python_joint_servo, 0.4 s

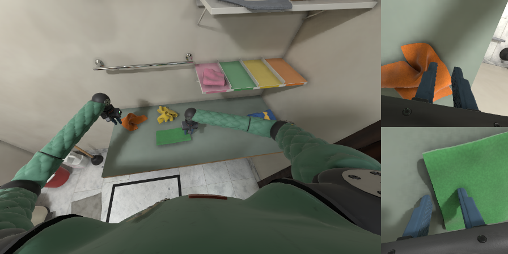R joints 44 35 -76 100 53 -78 60, 657 -74 780, 0 10 -100, -5 99 10, 38. L joints 28 46 -34 96 52 -95 27, 749 415 884, 0 0 -100, 0 100 0, 22. Torso joints 854. Base. Head -9 54. Camera 136 -9 1602, 57 -9 -82, -15 -99 0
right.servo_j([0.765, 0.607, -1.319, 1.749, 0.931, -1.362, 1.046])
right.gripper.move(0.038)
left.servo_j([0.492, 0.799, -0.593, 1.668, 0.905, -1.660, 0.474])
left.gripper.move(0.022)
torso.move(0.854)
base.move(0.000, 0.000, 0.000)
head.move(-0.151, 0.949)

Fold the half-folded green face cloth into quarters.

right.servo_j([0.760, 0.602, -1.320, 1.736, 0.929, -1.354, 1.038])
left.servo_j([0.493, 0.798, -0.593, 1.666, 0.905, -1.661, 0.473])
head.move(-0.152, 0.947)
